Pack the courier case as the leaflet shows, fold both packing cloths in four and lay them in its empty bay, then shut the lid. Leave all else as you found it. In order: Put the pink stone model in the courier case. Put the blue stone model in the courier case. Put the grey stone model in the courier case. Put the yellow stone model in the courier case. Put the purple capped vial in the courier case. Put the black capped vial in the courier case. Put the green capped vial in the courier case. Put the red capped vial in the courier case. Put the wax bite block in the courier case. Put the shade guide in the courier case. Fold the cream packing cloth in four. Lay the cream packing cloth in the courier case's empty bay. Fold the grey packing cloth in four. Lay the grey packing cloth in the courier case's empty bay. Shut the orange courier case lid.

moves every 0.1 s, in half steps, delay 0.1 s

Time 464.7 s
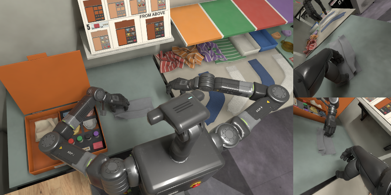C559 R554741400491599504410490542045t515517625i521577625m504577625r487578622l472579609e657691370 L479771389503600501404503473046t515484624i521423625m504423626r487423622l472420609e417722318

Li500505500m500506500r500505500l500505500
Lt500496500i500504500l500505500
R500498500
Lt500496500
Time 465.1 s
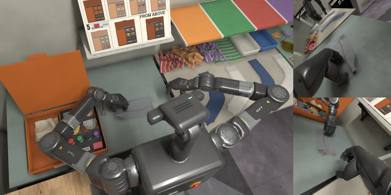C559 R554741400491599504410490542045t515517625i521577625m504577625r487578622l472579609e657691370 L479771389503600501404503473035t515480624i521429625m504430626r487429622l472426609e417722318

Lt500494500i500503500m500503500r500503500l500503500
Lt500489500i500505500m500505500r500506500l500505500
Lm500506500l501505500
Lt501496500i500505500m500505500r500506500l501506500
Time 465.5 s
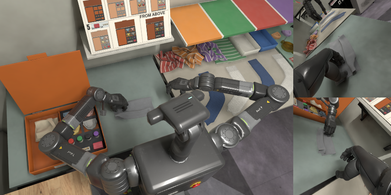C559 R554741400491599504410490542045t515517625i521577625m504577625r487578622l472579609e657691370 L479771389503600501404503473024t514473624i521434625m504434626r487434622l472431609e417722318

Lt501497500i500504500
Lt501497499i500502499m500502499r500506500l500506500
Lt502489497i500505498m500503498l500505500
Lt503483495i500509497m500505498r500504500
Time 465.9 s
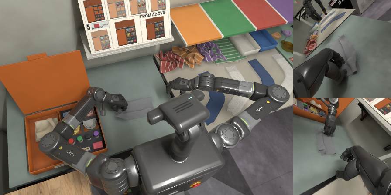C559 R554741400491599504410490542045t515517625i521577625m504577625r487578622l472579609e657691370 L479771389503600501404503473016t514469624i521437625m504438625r487440622l473438609e417722318

Lt502484495
hold
Li499505499m500502500r500501500l500501500
Lt500493498m500502500r500502500l500502500
Lm500503500
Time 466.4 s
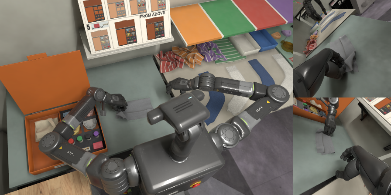C559 R554741400491599504410490542045t515517625i521577625m504577625r487578622l472579609e657691370 L479772389504600501404504473001t516458621i520442624m504442624r488443622l473441609e417722318

Lt501492497i500506498r500502500l500502500
Lt501491497i500507498m500503499r500502500l500502500
Lm500503499
hold
Li500508498m500503499r500501500l500501500
hold
Lm500503499
Lt501490496m500503499r500501500l500501500
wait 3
Li499508497
hold
hold
L496502498
hold
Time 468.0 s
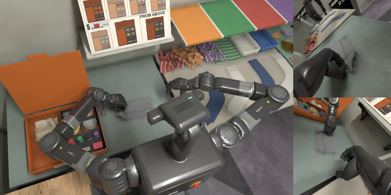C559 R554741400491599504410490542045t515517625i521577625m504577625r487578622l472579609e657691370 L479771389504600501404504473000t516458622i520443625m504445624r488447622l472445609e417722318

L498500500
L498498500
L498496498
L498494498
L500492500
L500488500
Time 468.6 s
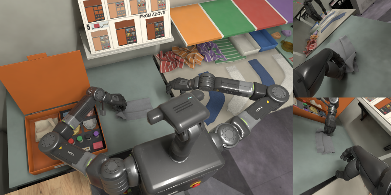C559 R554741400491599504410490542045t515517625i521577625m504577625r487578622l472579609e657691370 L479771389504600501404504473000t516458622i520443625m504445624r488447622l472445609e417722318

L500486498
L498486498
L500488498
L500490498
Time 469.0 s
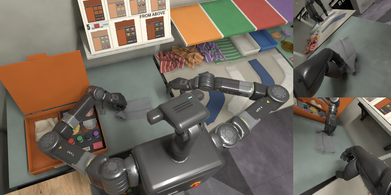C559 R554741400491599504410490542045t515517625i521577625m504577625r487578622l472579609e657691370 L479769389504600501404504473000t516458622i520443625m504445624r488447622l472445609e416721318

hold
L498496498
hold
hold
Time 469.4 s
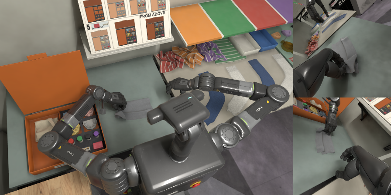C559 R554741400491599504410490542045t515517625i521577625m504577625r487578622l472579609e657691370 L479767389504600501404504473000t516458622i520443625m504445624r488447622l472445609e416721318

hold
L500492500
L502486500
L502484500
L502484498
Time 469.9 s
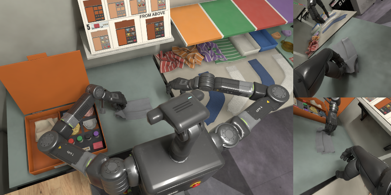C559 R554741400491599504410490542045t515517625i521577625m504577625r487578622l472579609e657691370 L479766389504600501404504473000t516458622i520443625m504445624r488447622l472445609e416720318

L504480498e498486502
L504478498
L504476500
L506476500
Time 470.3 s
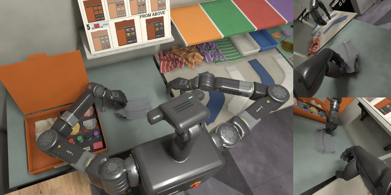C559 R554741400491599504410490542045t515517625i521577625m504577625r487578622l472579609e657691370 L480762389503600501404504473000t516458622i520443625m504445624r488447622l472445609e416718319

L508474501
L506474500
L506474498
L506474498
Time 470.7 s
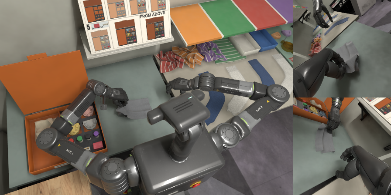C559 R554741400491599504410490542045t515517625i521577625m504577625r487578622l472579609e657691370 L481757390504600501404504473000t516458622i520443625m504445624r488447622l472445609e416716320

L506474498
L506474498
L506474500
L506474500
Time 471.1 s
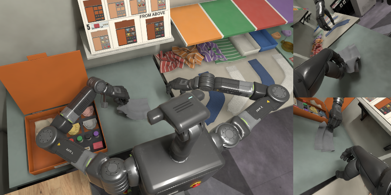C559 R554741400491599504410490542045t515517625i521577625m504577625r487578622l472579609e657691370 L483752389504600501404504473000t516458622i520443625m504445624r488447622l472445609e416714322

L504482498
hold
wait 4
L500496500
L504484500
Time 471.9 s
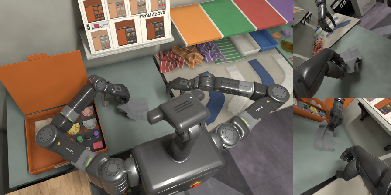C559 R554741400491599504410490542045t515517625i521577625m504577625r487578622l472579609e657691370 L484749390504600501404504473000t516458622i520443625m504445624r488447622l472445609e416713323

L510472499
L512466499
L512466501
L510466501
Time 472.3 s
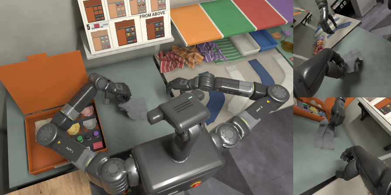C559 R554741400491599504410490542045t515517625i521577625m504577625r487578622l472579609e657691370 L485744390504600501404504473000t516458622i520443625m504445624r488447622l472445609e417711324

L510464501e501478512
L512464501
L512466501
L512468499
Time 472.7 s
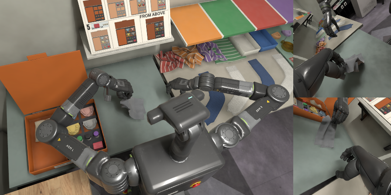C559 R554741400491599504410490542045t515517625i521577625m504577625r487578622l472579609e657691370 L488737391503600501404504473000t516458622i520443625m504445624r488447622l472445609e417708327

L512468499
L512466499
L510464499500498500500
L502462496500496500500
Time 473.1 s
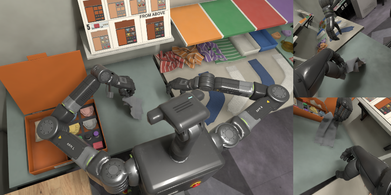C559 R554741400491599504410490542045t515517625i521577625m504577625r487578622l472579609e657691370 L491731391504600501404504473000t516458622i520443625m504445624r488447622l472445609e419705330

L496458494500496500500
L495456492502494500500
L495456492500494500500
L495456492500494500500
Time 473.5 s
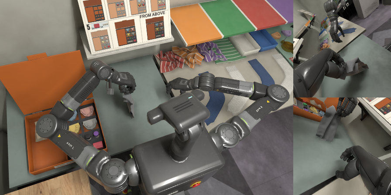C559 R554741400491599504410490542045t515517625i521577625m504577625r487578622l472579609e657691370 L491722390503600501405504470000t516458622i520443625m504445624r488447622l472445609e418701330

L497456492500494500500
L497456492500494500500e496472498
Re502492500 L497460492500496500500
L496474494
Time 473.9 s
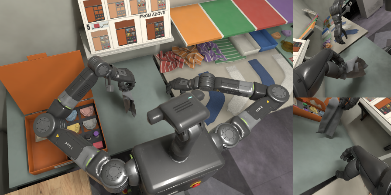C559 R554741400491599504410490542045t515517625i521577625m504577625r487578622l472579609e657691370 L490713389503600501406503466000t516458622i520443625m504445624r488447622l472445609e418696330

hold
hold
hold
hold
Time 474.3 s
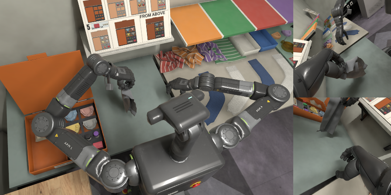C559 R554741400491599504410490542045t515517625i521577625m504577625r487578622l472579609e657690370 L490710388503600501406503465000t516458622i520443625m504445624r488447622l472445609e418694330

hold
hold
hold
hold
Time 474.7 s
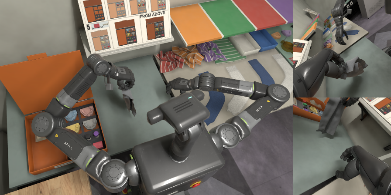C559 R554741400491599504410490542045t515517625i521577625m504577625r487578622l472579609e657690370 L490710388503600501406503465000t516458622i520443625m504445624r488447622l472445609e418694330

hold
hold
hold
hold
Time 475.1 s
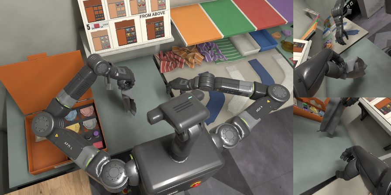C559 R554741400491599504410490542045t515517625i521577625m504577625r487578622l472579609e657690370 L490710388503600501406503465000t516458622i520443625m504445624r488447622l472445609e418694330

hold
hold
hold
hold
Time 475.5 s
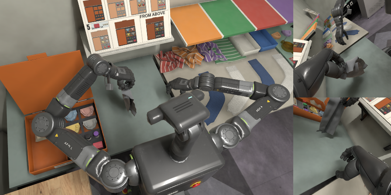C559 R554741400491599504410490542045t515517625i521577625m504577625r487578622l472579609e657690370 L490710388503600501406503465000t516458622i520443625m504445624r488447622l472445609e418694330

hold
hold
hold
hold
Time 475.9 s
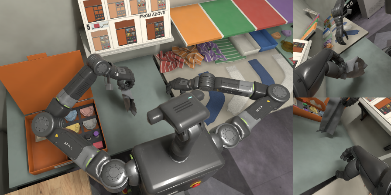C559 R554741400491599504410490542045t515517625i521577625m504577625r487578622l472579609e657690370 L490710388503600501406503465000t516458622i520443625m504445624r488447622l472445609e418694330

hold
hold
hold
hold
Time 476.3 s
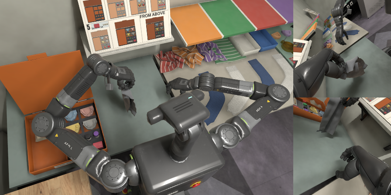C559 R554741400491599504410490542045t515517625i521577625m504577625r487578622l472579609e657690370 L490710388503600501406503465000t516458622i520443625m504445624r488447622l472445609e418694330

hold
L489482489500490500500
L479466483500482500500
L473458480500480500500
L471460480500480500500
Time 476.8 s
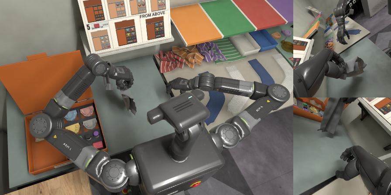C559 R554741400491599504410490542045t515517625i521577625m504577625r487578622l472579609e657690370 L488707387503600502409503459000t516458622i520443625m504445624r488447622l472445609e416692327

L469464478500478500500
L466468476500476500500
L456478469500474502500
L450488463500472502500
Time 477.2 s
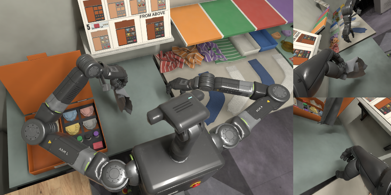C559 R554741400491599504410490542045t515517625i521577625m504577625r487578622l472579609e657690370 L481700383503600502417503445000t516458622i520443625m504445624r488447622l472445609e412689321

L447492460500472500500
L446492462500472500500
L448492462500472500500e480494433
L448492464500472500500e483494431
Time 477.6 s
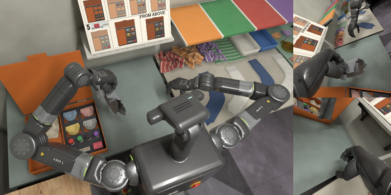C559 R554741400491599504410490542045t515517625i521577625m504577625r487578622l472579609e657690370 L470698375502600503430503429000t516458621i520443625m504445624r488447622l472445609e407688307

L448492464500472500500r500501500
L446492462498470500500
L448494462498472500500
L450496463500474500500
